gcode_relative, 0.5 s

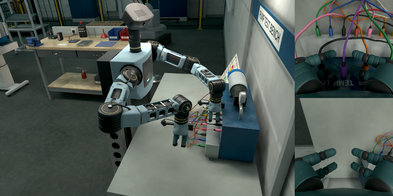R 348 -323 185, 0 1 -100, 0 100 1, 29, tips 19 -23 109, 19 23 109, -19 23 109, -19 -23 109. L 492 -54 144, 0 0 -100, 0 100 0, 30, tips 19 23 109, 19 -23 109, -19 -23 109, -19 24 109. Base. Camera 457 -1142 917, -26 83 -50, 96 26 -6

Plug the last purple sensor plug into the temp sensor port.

T1 G91 G1 X-0.3 Y0.1 Z0.1
T2 G91 G1 X-44.5 Y0.7 Z33.5 A0.0 B0.0 C0.0 S28.3
T2 M100 (index) 0.0 1.4 -0.1
T2 M100 (middle) 0.0 1.1 -0.3
M100 (base) -0.3 0.0 0.0
